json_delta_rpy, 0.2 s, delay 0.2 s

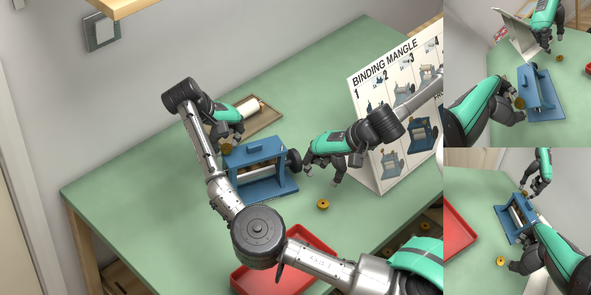R 454 23 923, 0 0 -100, 96 29 0, 26, tips 15 18 125, 16 75 126, 6 44 74, -10 40 66, -21 39 59. L 640 140 957, 0 0 -100, 4 100 0, 18, tips 15 -23 125, 15 -71 125, 6 -43 74, -10 -41 66, -21 -39 60. Base. Camera -108 850 1967, 52 -49 -70, -68 -74 1

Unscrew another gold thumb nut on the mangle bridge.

{"left": {"position": {"x": 0.1, "y": 0.4, "z": 0.5}, "rotation": {"roll": -0.2, "pitch": 0.1, "yaw": -0.2}}}
